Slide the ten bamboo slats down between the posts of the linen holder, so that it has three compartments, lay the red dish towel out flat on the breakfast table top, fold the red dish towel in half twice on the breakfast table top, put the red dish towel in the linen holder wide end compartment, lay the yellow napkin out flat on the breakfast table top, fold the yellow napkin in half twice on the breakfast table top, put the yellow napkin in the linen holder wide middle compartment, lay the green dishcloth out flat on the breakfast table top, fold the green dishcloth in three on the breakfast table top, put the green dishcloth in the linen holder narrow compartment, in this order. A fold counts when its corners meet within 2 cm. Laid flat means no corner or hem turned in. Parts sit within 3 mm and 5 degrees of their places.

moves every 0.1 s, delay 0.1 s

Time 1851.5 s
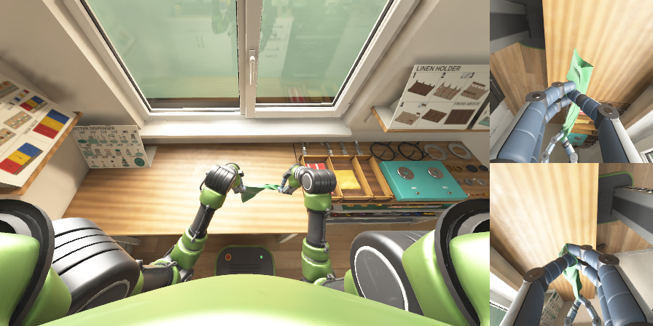C558 R539664322472596501494499400000t500499644i512503646m488504647e554653229 L495663323528596500495502600000t500502645i512498647m488495647e441654242 E500558

hold
hold
R500499499 L500499499
R500494499e500495501 L500494499e500494500
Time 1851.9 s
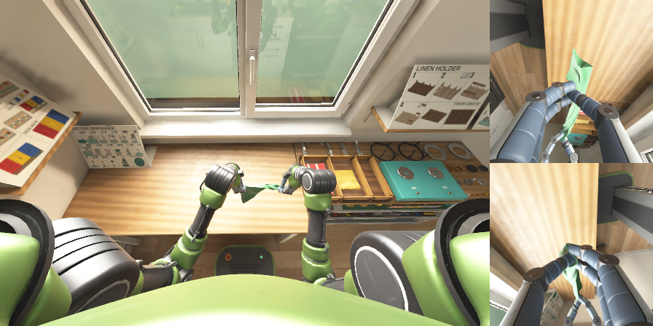C558 R539664322472596501494499400000t500499644i512503646m488504647e554653229 L495663323528596500495502600000t500502645i512498647m488495647e441654242 E500558

R500486499e500486501 L500486499e500486500
R500477499e500478502 L499477499e500478500
R499472499e500474502 L499471499e501473501
R499472498e500472501 L499472499e500472500
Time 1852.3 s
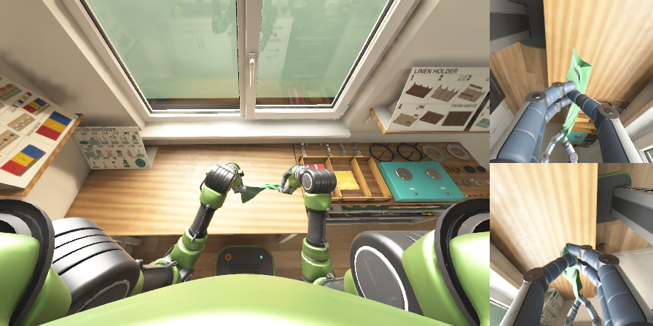C558 R539663322472596501494499400000t500499644i512503646m488504647e554654230 L495663323528596500495502600000t500502645i512498647m488495647e442655242 E500558

R500477498e500476500 L500477499e499476499
Re500484499 Le499484499
R500494499
hold
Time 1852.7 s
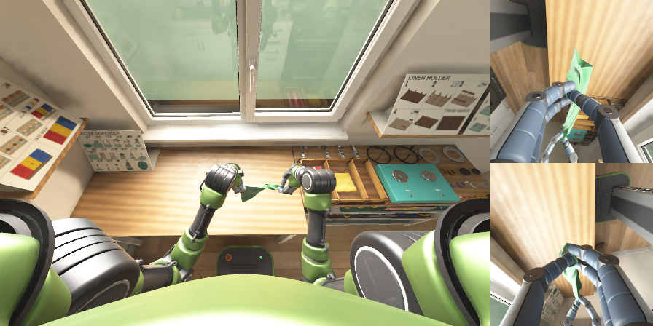C558 R539664322472596501494499400000t500499644i512503646m488504647e554653230 L495664323528596500495502600000t500502645i512498647m488495647e442655242 E500558

hold
hold
hold
hold
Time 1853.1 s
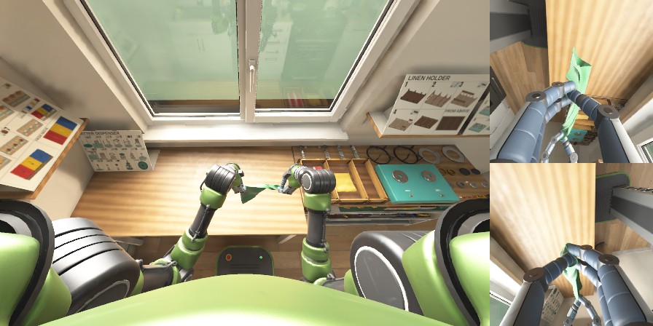C558 R539664322472596501494499400000t500499644i512503646m488504647e554653229 L495664323528596500495502600000t500502645i512498647m488495647e442654242 E500558

L499499498
hold
R500500498500501500500
R500502497500504500500 L500501498
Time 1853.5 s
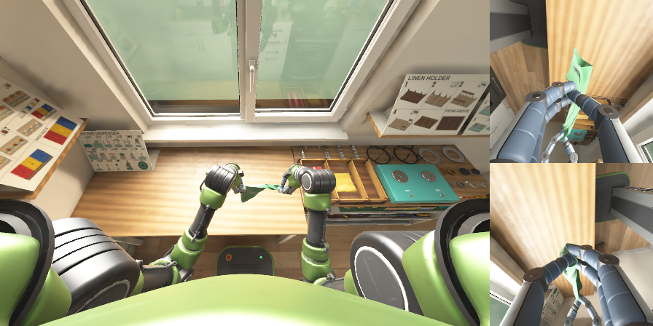C558 R539664322472596501494499400000t500499644i512503646m488504647e554653229 L495663323528596500495502600000t500502645i512498647m488495647e441654242 E500558

R500504495500509501500 L500503497
R500506494500514501500 L500505495500501501500
R500507493500518502500 L500507494
R500507493500520502500 L501508493499501501500
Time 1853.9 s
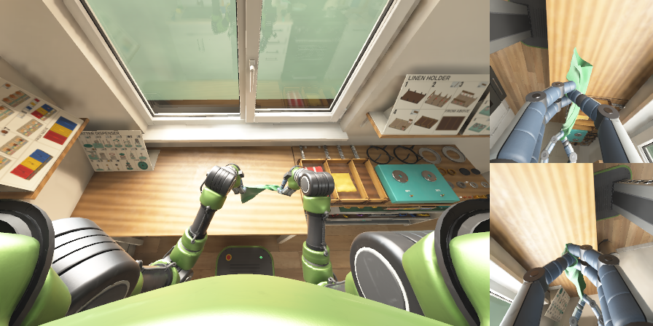C558 R539665321471596503484499401000t500499644i512503646m488504647e554653227 L495665322527596500495502600000t500502645i512498647m488495647e441654241 E500558

R500508492500520502500 L501509493i500524486
R500508492500521502500 L500509493
R500508492500521502500 L500509494499500500500
R500507492500521502500 L499508494
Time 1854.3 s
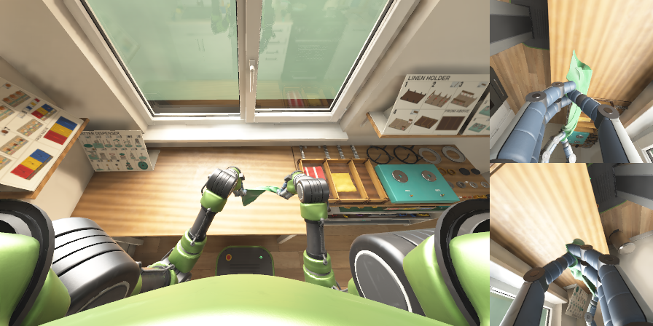C558 R539668320470595510463498407000t500499644i512504646m488504647e556651221 L495668320527596499496503600000t500502645i512498647m488495647e440654240 E500558

R500507492500521502500 L499507493
R499507492499521502500 L499507492
R499507492499521502500 L499508491499500501500
R500507493499520502500 L499508491
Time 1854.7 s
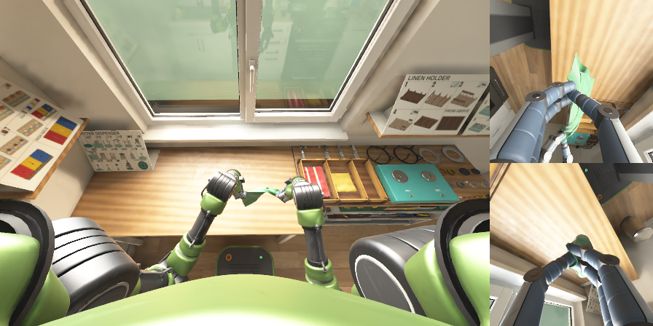C558 R539670317471594516443496418000t500499644i512504647m488504647e559649216 L495670318527596498496503600000t500502645i512498647m488495647e438654238 E500558

R501508492500520502500 L500508491
R501508491500521502500 L500507492
R501508491500521502500 L500507492499500500500
R501508491499521504500 L499507492
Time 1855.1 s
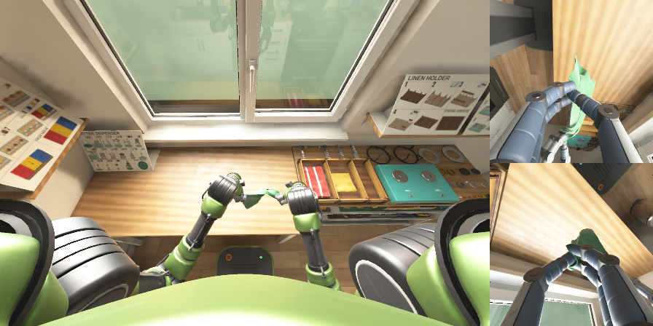C558 R539673315473594522426494432000t500499644i512504647m488504647e562648213 L495673316526596497496504600000t500502645i512498647m488495647e437654236 E500558

R502508491499521505500 L498507492499501500500
R502508491499521506500 L499508492499501500500t500472480
R502508490500521507500 L499508491
R502508490500521507500 L499508491498500501500
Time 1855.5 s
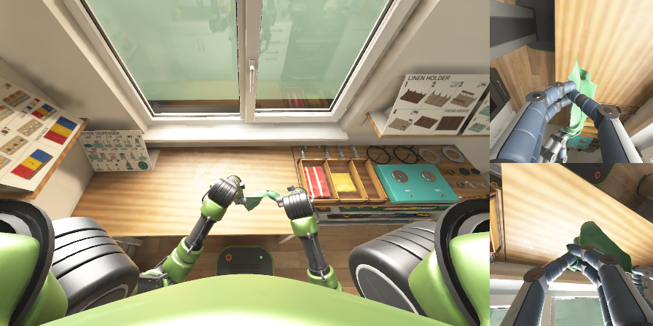C558 R539675313473592527414489450000t500500644i512504647m488504647e565647211 L495675314526596496496505600000t500501645i512498647m488495647e435653234 E500558

R502508489499521507500 L499507491
R501507490499521507500 L499506491
R501507490499521507500 L499506491499500500500
R501508490499522507500 L499505491
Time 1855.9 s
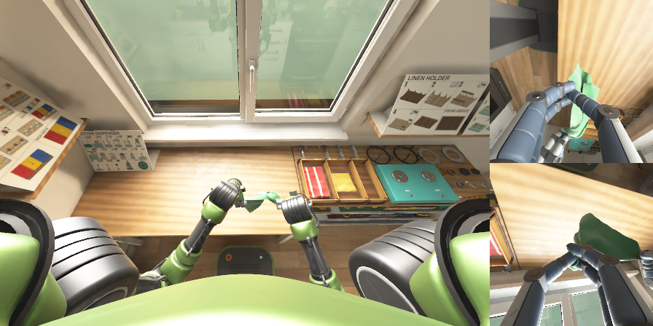C558 R539678310472590533406482471000t500500644i512505647m488505647e568646209 L496678311525597495496507600000t500501645i512498647m488495647e434653233 E500558

R500508490499521508500 L498506491499501500500
R499507490499521508500 L498506490498501501500
R499507490499521508500 L498506490
R500506490500522507500 L498506491
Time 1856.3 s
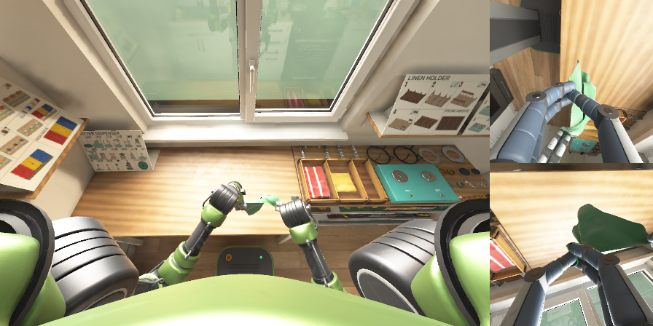C558 R539680308473588539404474492000t500500644i512505647m488506648e570645207 L496680309525597493497508600000t500501645i512498647m488495647e432653231 E500558

R500507490499521507500 L498507492
R500507490499521508500 L498507492499500500500
R500507491499520508500m500474485 L498507491
R500506491498520509500 L498506491499500500500
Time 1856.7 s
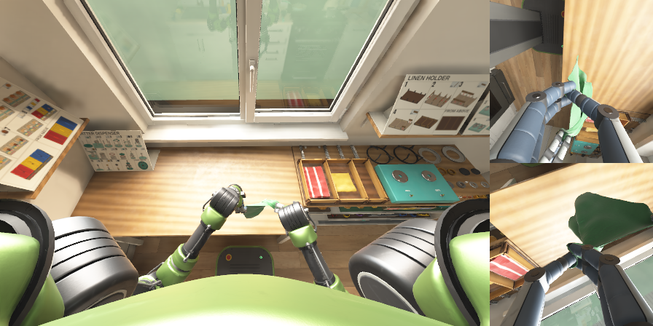C558 R539682305475586545407466514000t500501644i512505647m488506648e573644206 L496682306525597492497509600000t500501645i512498647m488495647e430652230 E500558

R500507490497519510500 L498505491499500501500
R500507490497519510500 L498505492
R501507490497519510500 L498506492499500501500
R501506490497519510500 L498506492
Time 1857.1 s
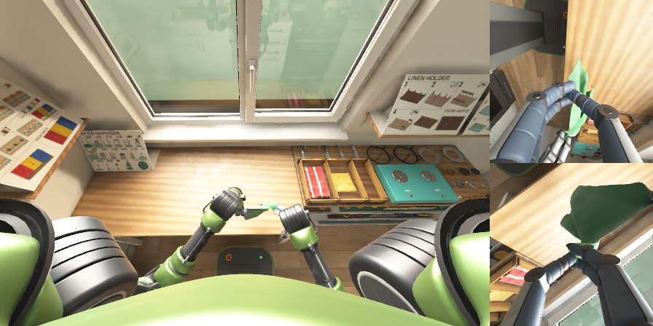C558 R539684302476584548416457533000t500501643i512506647m488506648e573643205 L496684304524597491497510599000t500501645i512498647m488495647e429652228 E500558

R500505491497518511500 L497506492499500500500
R500505491497518511500 L497506493499500500500
R500505491496518511500 L497506493
R501505491496519510500 L497506493499500501500
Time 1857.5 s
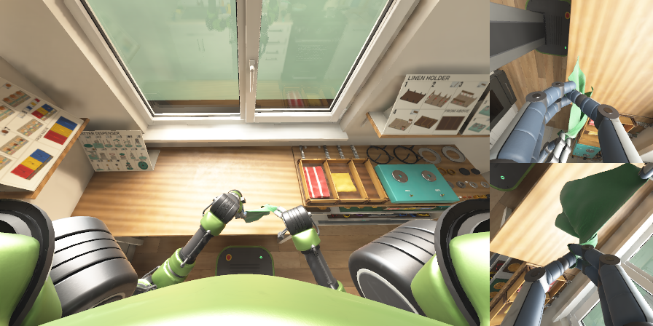C558 R538686300476583550429449550000t500502643i512506647m488506648e572641202 L495686301524597490497511599000t500501645i512498647m488495647e427651227 E500558

R501505491496519510500 L497505492
R502505492497519510500 L497505492499500501500
R501505492497518510500 L497504491
R501505492497518511500t500524483 L497504491
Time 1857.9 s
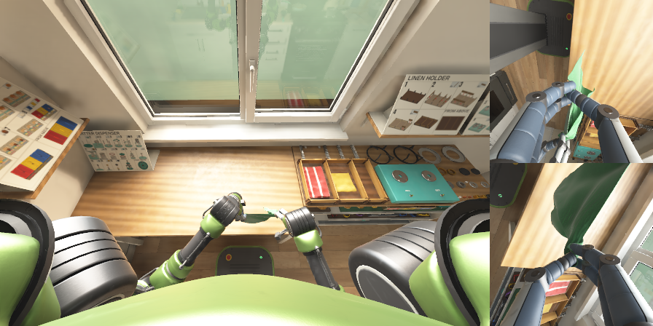C558 R539688297477582552447445564000t500502643i512506647m488505648e571640199 L495687299524597489497512599000t500501645i512498647m488495647e425651226 E500558

R501505491497518511500 L497504492499500500500
R501505492497519511500 L497504492
R501505493497518509500 L497504493
R500505494498515508500 L497503494499500501500
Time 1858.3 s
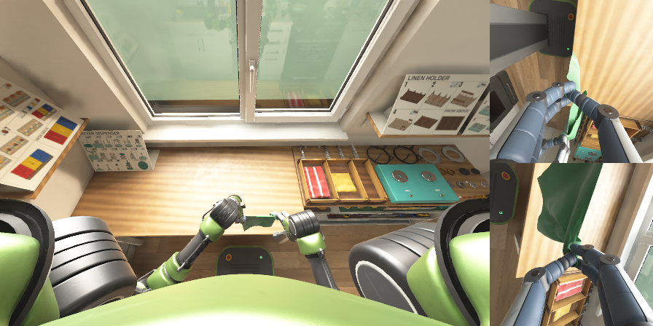C558 R539689295478581554467442574000t500502643i512506647m488505648e568639196 L495689297524597489498512599000t500501645i512498647m488495647e424650225 E500558

R500504495498511506500 L498502496
hold
L498501499
hold
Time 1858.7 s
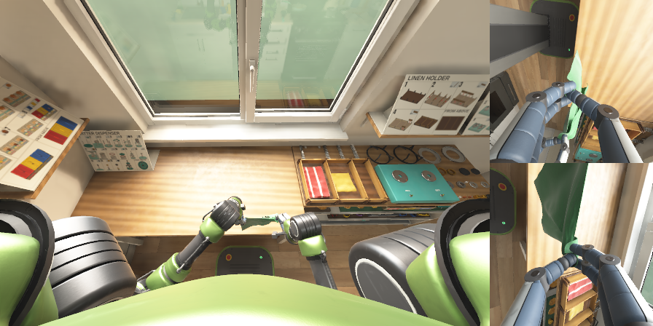C558 R539690294480581555479442579000t500502643i512506647m488505647e566637193 L495689296523597488498513599000t500501645i512498647m488495647e423650225 E500558

hold
hold
hold
hold
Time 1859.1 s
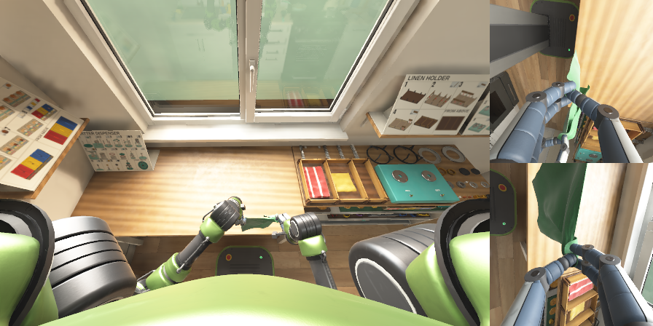C558 R539690294480581555480442579000t500502643i512506647m488505647e566637193 L495690295523597488498513599000t500501645i512498647m488495647e423650225 E500558

hold
hold
hold
hold
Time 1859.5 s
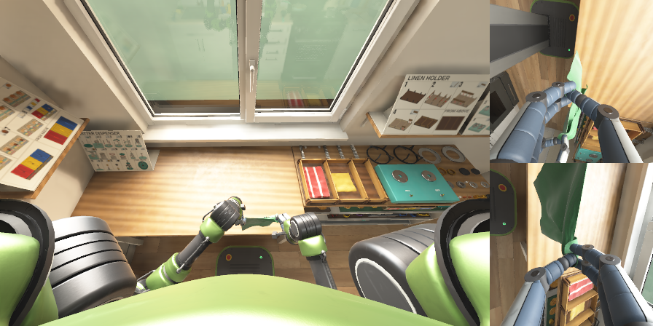C558 R539690294480581555480442579000t500502643i512506647m488505647e566637193 L495690295523597488498513599000t500501645i512498647m488495647e423650225 E500558

hold
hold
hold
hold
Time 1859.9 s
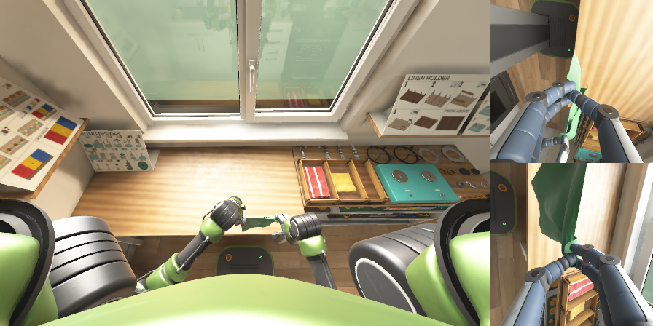C558 R539690294480581555480442579000t500502643i512506647m488505647e566637193 L495690295523597488498513599000t500501645i512498647m488495647e423650225 E500558

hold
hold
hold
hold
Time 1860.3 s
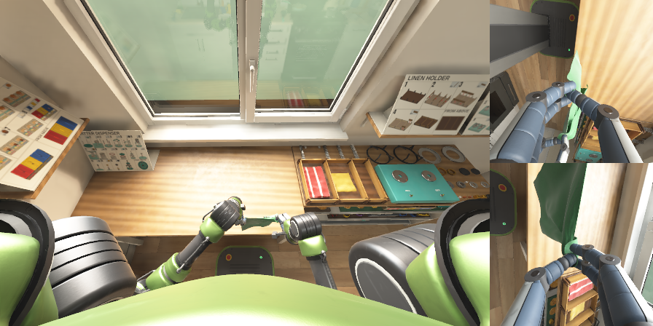C558 R539690294480581555480442579000t500502643i512506647m488505647e566637193 L495690295523597488498513599000t500501645i512498647m488495647e423650225 E500558

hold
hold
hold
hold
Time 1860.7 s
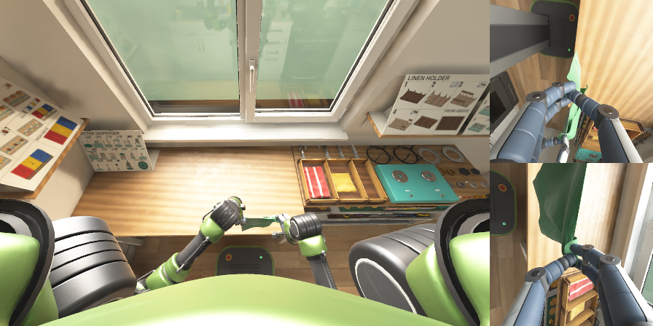C558 R539690294480581555480442579000t500502643i512506647m488505647e566637193 L495690295523597488498513599000t500501645i512498647m488495647e423650225 E500558

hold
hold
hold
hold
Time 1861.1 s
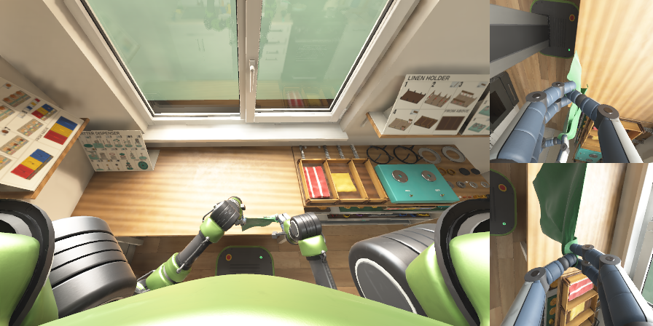C558 R539690294480581555480442579000t500502643i512506647m488505647e566637193 L495690295523597488498513599000t500501645i512498647m488495647e423650225 E500558

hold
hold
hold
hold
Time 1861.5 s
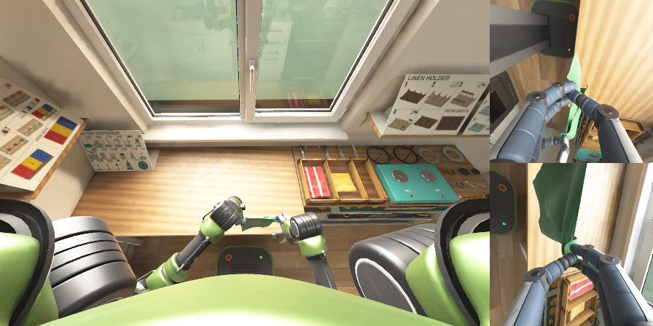C558 R539690294480581555480442579000t500502643i512506647m488505647e566637193 L495690295523597488498513599000t500501645i512498647m488495647e423650225 E500558

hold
R501499501500504501500 L498499501
R501500503499507503500 L498499502
R501500504498513506500 L498499504
R501500505497517508500 L497500506
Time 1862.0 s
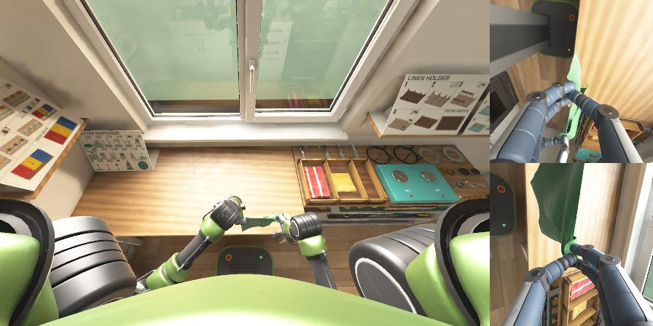C558 R539690294481581555484442580000t500502643i512506647m488505647e566637193 L495690296523597488498513599000t500501645i512498647m488495647e423650225 E500558

R500500506497520509500 L497500507
R500499507496521509500 L497501507
R500499507496521510500 L497500506
R501499506496521510500 L497500506500500500500
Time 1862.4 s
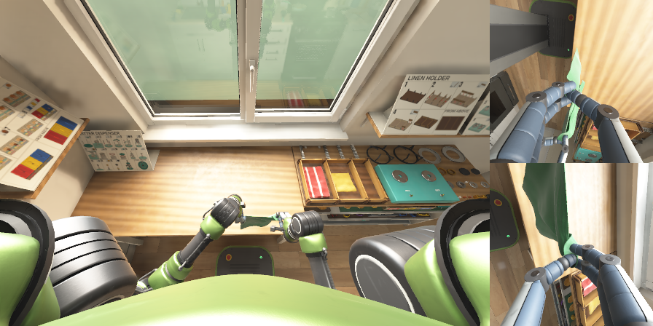C558 R539690296484581556506444583000t500502643i512506647m488505647e562638194 L495690298523597488498513599000t500501645i512498647m488495647e424650226 E500558

R501499506496521510500 L497499506
R501499506497522510500 L497500507
R501499507497522510500 L497500507
R501500506497522510500 L497500507
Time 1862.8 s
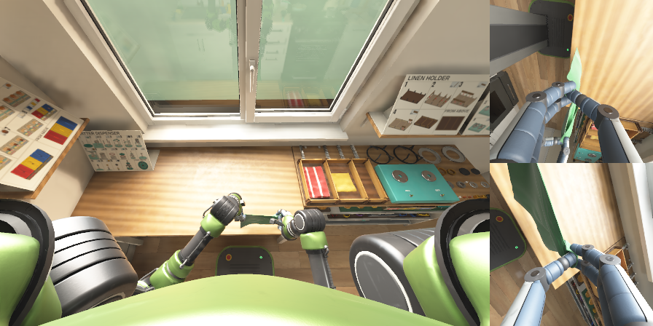C558 R539690298489582556531450581000t500502643i512506647m488504647e559640195 L495690300523597488498513599000t500501645i512498647m488495647e426651226 E500558

R501500506496521510500 L498499507
R501500506496521510500 L498499506
R501499507497521510500 L498499506
R500499508497521510500 L499499506
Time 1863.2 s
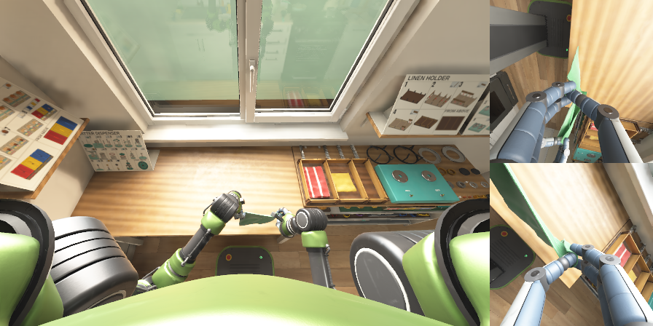C558 R539690300493584554554457573000t500502643i512506647m488504647e556640196 L494690302523597488498513599000t500501645i512498647m488495647e427651227 E500558

R500499507496521510500 L500500506
R500499507496521510500 L500500506
R500499507496521509500 L501500505
R500499507495520509500 L501500505
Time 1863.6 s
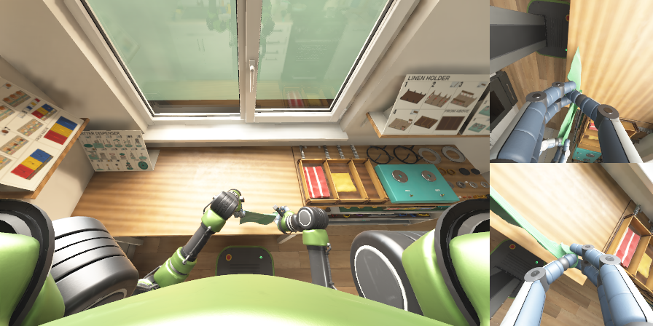C558 R539690302496585552573467560000t500502643i512506647m488504647e553641197 L494690304523597488498513599000t500501645i512498647m488495647e429652227 E500558

R500499507495520509500 L501499505
R501499507495520509500 L500499505499500500500
R501499506495520509500 L500499505
R501498506495520509500 L499499505
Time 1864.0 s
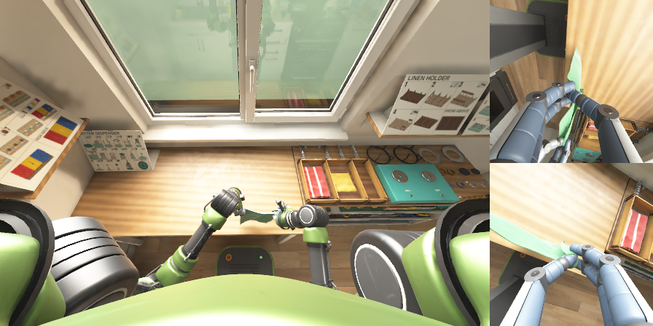C558 R540690304499588548587477543000t500502643i512506647m488504647e552642199 L494690305523596487498513599000t500501645i512498647m488495647e430652228 E500558

R501498506495520508500 L500499506
R500498506495520508500 L500499506
R500499506495520508500 L500500507
R500500505495520509500 L499500507
